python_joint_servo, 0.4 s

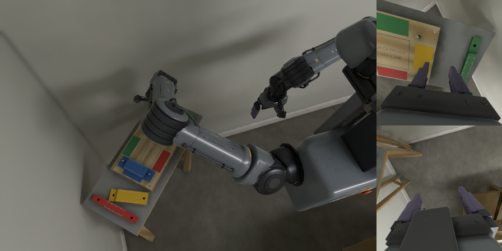R joints 110 1 -89 112 -84 19 -158, 314 64 195, 0 0 -100, 0 -100 0, 94. L joints -37 130 7 102 -49 23 -3, 446 483 100, 0 0 -100, 76 -65 0, 50. Torso joints 479. Base. Camera -110 548 1132, 43 -15 -89, -28 -96 3
right.servo_j([1.915, 0.019, -1.552, 1.951, -1.462, 0.329, -2.759])
right.gripper.move(0.094)
left.servo_j([-0.639, 2.273, 0.128, 1.784, -0.846, 0.407, -0.057])
left.gripper.move(0.050)
torso.move(0.479)
base.move(0.000, 0.000, 0.000)

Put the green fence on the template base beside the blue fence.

right.servo_j([1.915, 0.020, -1.552, 1.952, -1.462, 0.328, -2.758])
left.servo_j([-0.834, 2.393, 0.285, 1.686, -0.796, 0.438, 0.075])
left.gripper.move(0.044)
